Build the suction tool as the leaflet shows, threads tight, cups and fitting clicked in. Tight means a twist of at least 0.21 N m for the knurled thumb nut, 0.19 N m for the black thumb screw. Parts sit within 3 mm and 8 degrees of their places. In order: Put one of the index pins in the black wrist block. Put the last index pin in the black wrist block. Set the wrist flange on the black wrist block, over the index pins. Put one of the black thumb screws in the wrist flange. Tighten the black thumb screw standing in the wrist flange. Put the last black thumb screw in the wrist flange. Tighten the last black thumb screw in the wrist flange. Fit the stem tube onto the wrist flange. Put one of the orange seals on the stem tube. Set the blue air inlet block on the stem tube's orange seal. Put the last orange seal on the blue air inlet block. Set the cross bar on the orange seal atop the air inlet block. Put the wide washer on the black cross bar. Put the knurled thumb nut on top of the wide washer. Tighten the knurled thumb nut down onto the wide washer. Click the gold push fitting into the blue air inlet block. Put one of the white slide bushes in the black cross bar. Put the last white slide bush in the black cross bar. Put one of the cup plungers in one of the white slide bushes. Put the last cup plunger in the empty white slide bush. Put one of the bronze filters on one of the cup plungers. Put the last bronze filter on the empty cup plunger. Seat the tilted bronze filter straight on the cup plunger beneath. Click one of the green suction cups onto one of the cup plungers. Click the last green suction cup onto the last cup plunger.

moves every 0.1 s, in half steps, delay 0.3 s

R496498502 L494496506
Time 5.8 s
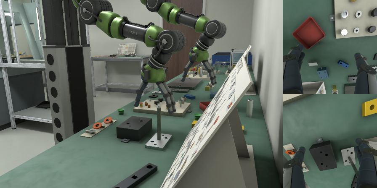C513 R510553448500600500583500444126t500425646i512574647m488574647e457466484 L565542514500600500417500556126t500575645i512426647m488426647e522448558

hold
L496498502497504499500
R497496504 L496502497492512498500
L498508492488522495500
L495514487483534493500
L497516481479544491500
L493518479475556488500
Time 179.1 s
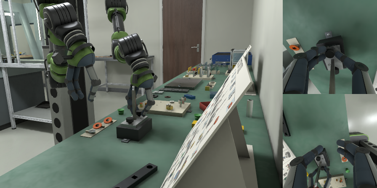C513 R458533415500600500417500555035t500474645i512526647m488526647e416528489 L497556446488599496579507440022t500522644i512482646m488483646e475505545

L503496505500434496500t500497501
Lt500497499m500502499
L500498504502500499500t500488496i500509497m500509497
L501498502500546500500t500484494i500513496m500512496
L501498502500594500500i500513495
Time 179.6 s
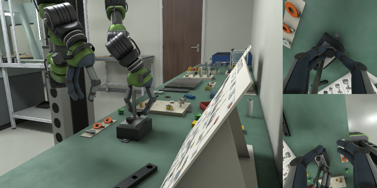C513 R458533414500600500417500555035t500474645i512526647m488526647e416528489 L497556446496599488599505515020t500520646i512483647m488484647e472495536

L500496500500632500500
L500496500499650498500t500488495i500511496
L500498500499658498500i500510496m500509496
L500498500497652499500t500491496i500508497m500507497
L502496499495612498500t500497499i500503499m500502499
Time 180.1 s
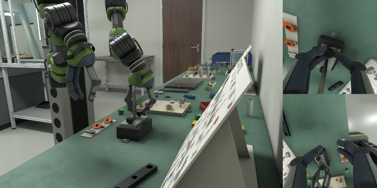C513 R458533415500600500417500555035t500474645i512526647m488526647e416528489 L497556445491599492595506469015t500517645i512484646m488486646e473500540

L502496499496556500500t500501500i500499500m500499500
L502498504497478499500t500502500i500498500m500498500
L503498505498414501500t500503500i500497500m500497500
L501500506500370500500t500504500i500497500m500497500
L501498506499350498500m500497500
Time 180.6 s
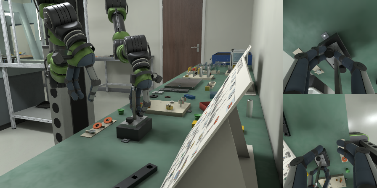C513 R457533415500600500417500555035t500474645i512526647m488526647e416528489 L497556445489599500546505411018t500518644i512482647m488485646e477505545

L501496506499342498500i500498500m500496500
L500494504498348496500t500501501i500498500m500496500
L501494506500388496500
L501494506500434496500
L501496506
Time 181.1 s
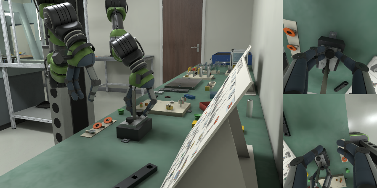C513 R458533415500600500417500555035t500474645i512526647m488526647e416528489 L497557446491599491597507478026t500523644i512479647m488480646e474502542

hold
hold
Lt500501500
L499498503t500496500i500504500m500503500
Lt500495500i500505500m500504500
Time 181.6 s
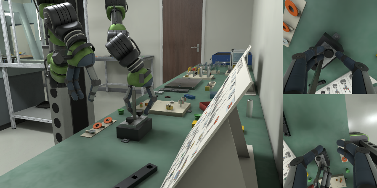C513 R458533415500600500417500555035t500474645i512526647m488526647e416528489 L498556446497599488598505517028t500523645i512478647m488478646e472494536

L498498501500502500500i500505500
Lt500496500i500504500m500504500
L499498503500510500500t500497499i500503499m500502500
L499498503500548500500t500491496i500507497m500506498
L500498500500594500500t500490496i500508497m500506498
L500498500500632500500
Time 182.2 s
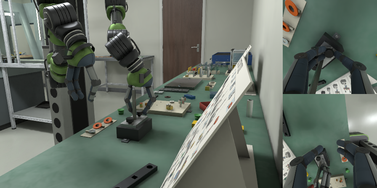C513 R458533415500600500417500555035t500474645i512526647m488526647e416528489 L498556446497599489598505517019t500519646i512482647m488482646e472494535

L500496500500650500500t500489496i500509497m500506498
L500496500497658499500t500487495i500510497m500507498
L499496498497652499500t500489496i500508497m500506498
L502496499495612498500t500496499i500502499m500501499
L502496499495556498500t500501500i500499500m500499500
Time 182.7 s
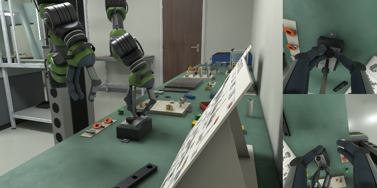C513 R458533415500600500417500555035t500474645i512526647m488526647e416528489 L497556445490599494591507459016t500517645i512484646m488485645e474502542

L501498502496478500500t500503500i500498500m500497500
L500498504498414501500t500504500i500497500m500497500
L500498504498370501500m500497500
L498496505500350500500t500502500
L500496504499342498500t500502500i500498500m500498500
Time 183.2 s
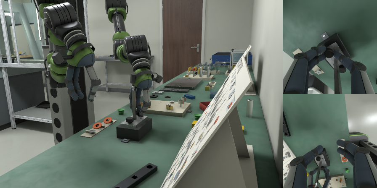C513 R457533415500600500417500555035t500474645i512526647m488526647e416528489 L497556445489599500548505413019t500518645i512482646m488483646e477505545

L501494506500348496500t500497501i500504500m500503501
L503496505500388496500
L503496505500434496500
Lt500498499i500501499m500501499
L500496504502500499500t500492496i500506497m500505497
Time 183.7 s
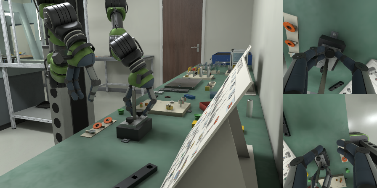C513 R458533415500600500417500555035t500474645i512526647m488526647e416528489 L497556445492599490599507488024t500521645i512480646m488480646e473499539

L499498503500546500500t500492496
L501498502500594500500t500494497i500506498
L500496500500632500500t500490496i500509497m500507498
L500496500499650498500t500485494i500513496m500510497
L502496499499658498500t500482492i500515495m500512496
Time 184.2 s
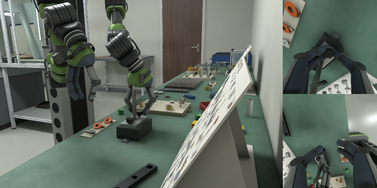C513 R458533415500600500417500555035t500474645i512526647m488526647e416528489 L498556446496599489599505511016t500517644i512483646m488484645e472495536

L501496497497652499500t500485494i500511496m500509497
L501496497496612500500t500495498i500503499m500502499
L502496499495556498500t500501500i500499500m500498500
L501496502496478500500t500503500i500498500m500497500
L500496504498414501500t500504500i500498499
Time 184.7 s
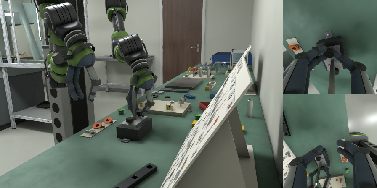C513 R458533415500600500417500555035t500474645i512526647m488526647e416528489 L497557445488599499565507425014t500517644i512484646m488486645e476504544

L500498504498370501500
L500498504499350498500t500501500
L500498504499342498500i500499500m500498500
L500496504500346496500t500500502i500501502m500501502
L502494504500386496500t500499502
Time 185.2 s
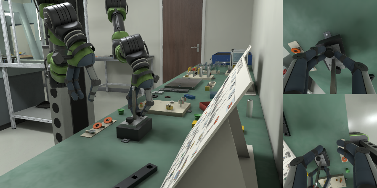C513 R458533415500600500417500555035t500474645i512526647m488526647e416528489 L497556445488599497573507432021t500520644i512481645m488483645e476505544

Lt500503501i500503501m500503501
L500494504t500497499i500502499m500503499
L498496505502500499500t500488496i500509497m500509497
L500496504500546500500t500480492i500515494m500514494
L502498504500594500500t500481492i500516494m500514494
